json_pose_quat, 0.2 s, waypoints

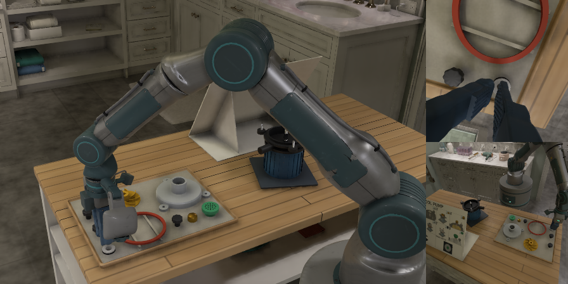R 422 460 42, -1 0 -100, -99 -12 1, 7. Camera -511 624 805, 80 -37 -48, -41 -91 2
{"arm": {"position": [0.422, 0.460, 0.042], "rotation": [0.003, 0.749, -0.662, -0.003], "gripper": 0.007}}

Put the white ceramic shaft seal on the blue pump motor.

{"arm": {"position": [0.408, 0.458, 0.060], "rotation": [0.034, 0.745, -0.666, -0.031], "gripper": 0.037}}
